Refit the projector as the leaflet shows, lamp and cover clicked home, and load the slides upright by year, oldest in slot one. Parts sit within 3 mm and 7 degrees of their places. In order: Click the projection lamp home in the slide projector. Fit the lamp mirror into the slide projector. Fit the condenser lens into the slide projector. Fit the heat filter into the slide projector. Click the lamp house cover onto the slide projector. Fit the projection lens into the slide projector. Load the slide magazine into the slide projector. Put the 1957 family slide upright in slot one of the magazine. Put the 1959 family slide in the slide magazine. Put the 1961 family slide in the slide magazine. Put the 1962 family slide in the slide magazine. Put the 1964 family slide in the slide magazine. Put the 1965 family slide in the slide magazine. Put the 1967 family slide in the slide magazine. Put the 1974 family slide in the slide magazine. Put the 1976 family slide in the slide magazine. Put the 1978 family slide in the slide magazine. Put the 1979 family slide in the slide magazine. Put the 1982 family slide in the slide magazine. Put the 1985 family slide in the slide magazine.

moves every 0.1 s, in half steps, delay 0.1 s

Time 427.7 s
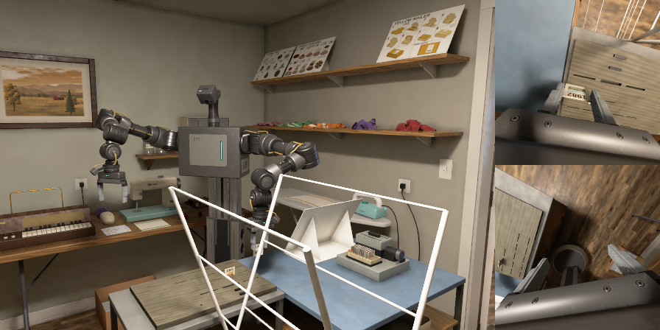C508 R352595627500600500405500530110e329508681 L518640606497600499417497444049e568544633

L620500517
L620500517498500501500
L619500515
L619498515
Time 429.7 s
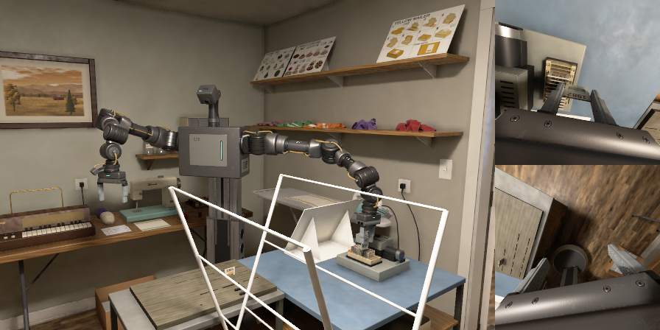C508 R352595627500600500405500530110e329508681 L633640625493600496418492443049e600543671

L544538514e484536473
L517546508e494528487
L506540505e497520497
L499522502e498510501
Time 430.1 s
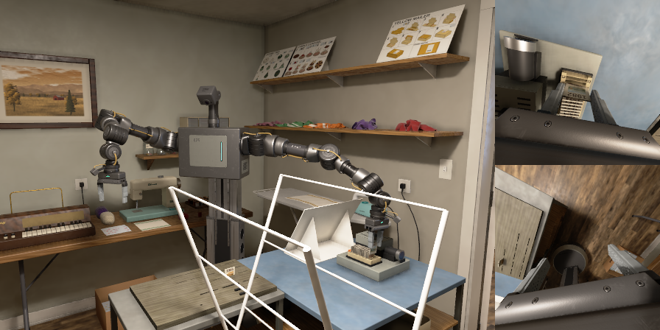C508 R352595627500600500405500530110e330509681 L641648628494600496418493443049e596551665

L499508502e501504502
Le502498501
hold
hold
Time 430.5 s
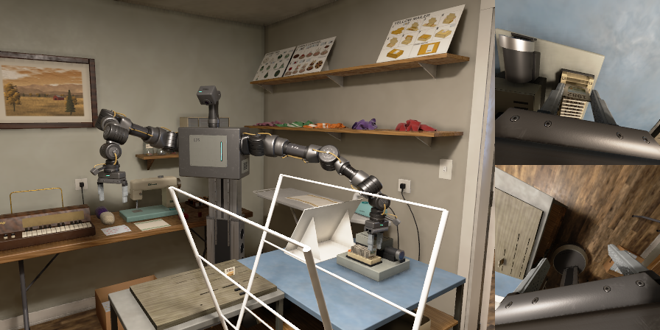C508 R352595627500600500405500530110e330509681 L641649628494600496418493443049e596551666

L500500500
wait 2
L500502500
L499506498
L501508498
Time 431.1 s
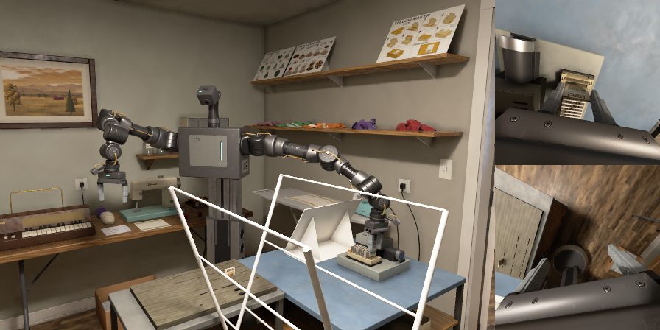C508 R352595627500600500405500530110e330509681 L641650628494600496418493443049e596551666

L502508499499500502500
L502508501500500500500
L502506501
L500506500501500498500
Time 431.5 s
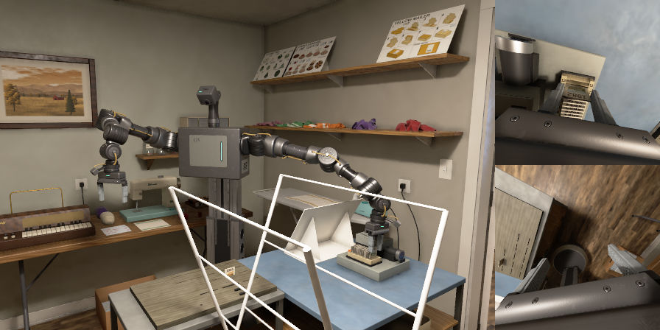C508 R352595627500600500404500530110e330509681 L641652628494600496418492443049e595553665

L500506500501500498500
L499506498501500496500
L499506498501500496500
L499504498503500497500
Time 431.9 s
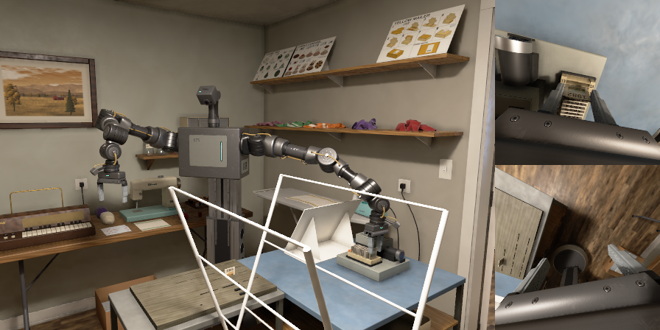C508 R352595627500600500405500530110e330509681 L641653628495600497418495443049e595554664

L499504498503500497500
L499504498
L499504498501500496500
L499504498501500496500
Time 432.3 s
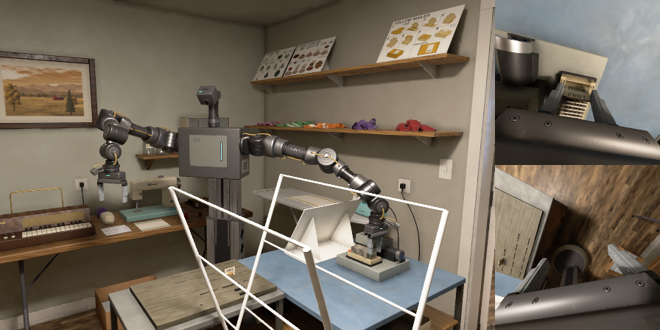C508 R352595627500600500404500530110e330509681 L641654627498600499418498443049e594554663

L499506498501500496500
L502508499501500498500
L500510500
L499512498
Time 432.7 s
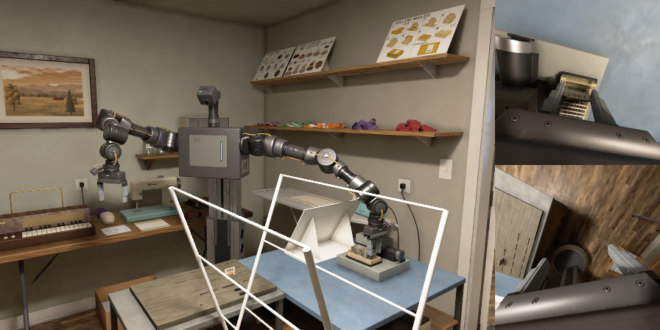C508 R352595627500600500405500530110e330509681 L641655627499600500418499443049e594554663

L499512498
L500508500
L502504499
hold
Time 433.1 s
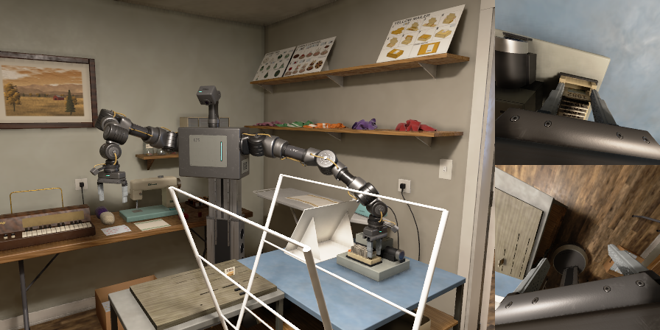C508 R352595627500600500405500530110e330509681 L640657627499600500418500443049e593556662

hold
hold
L500500500500500500510
L500500500500500500507
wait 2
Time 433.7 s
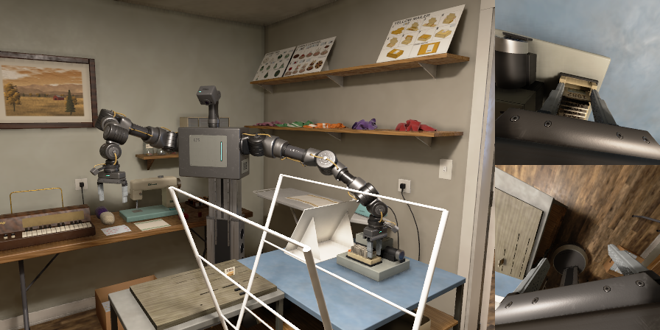C508 R352595627500600500405500530110e330509681 L640657627499600500418500443050e593556662

L500500500
hold
hold
hold
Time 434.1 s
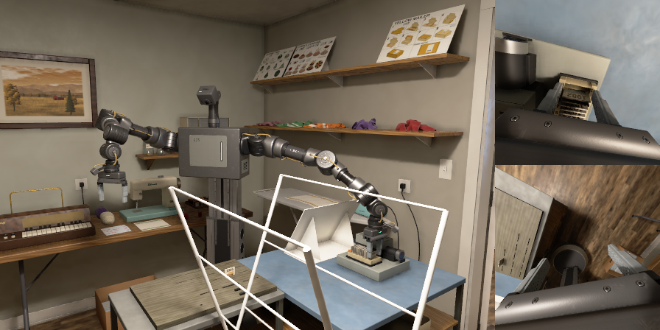C508 R352595627500600500405500530110e330509681 L640657627499600500418500443056e593557662

hold
L500476500
L495454497
L467452487
L431466472
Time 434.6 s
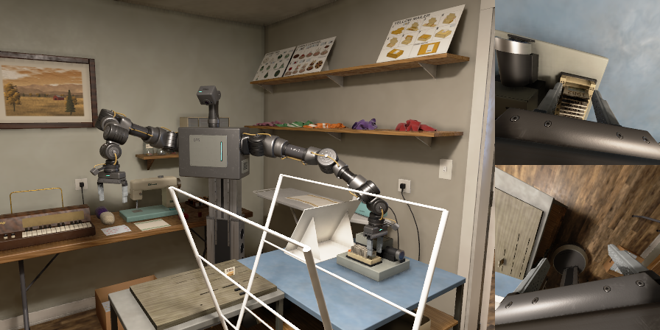C508 R352595627500600500405500530110e330509681 L640653627499600500418500443056e594553663

L405482461
L396494457
L392500459
L389500463500502500500
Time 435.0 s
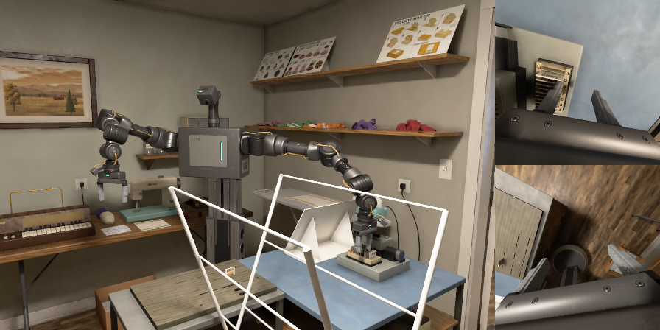C508 R352595627500600500405500530110e330509681 L624648620500600500418500443056e597546667

L390498472
L386500479
L386500487
L383500492e492494481
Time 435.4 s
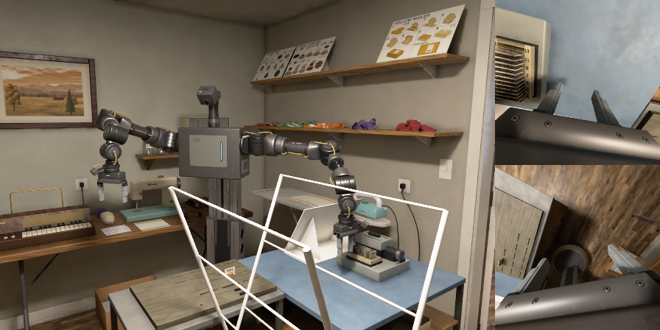C508 R352595627500600500405500530110e330509681 L602648614500600500418500443056e597545666

L384500494
L382500495
L384500496
L384500496
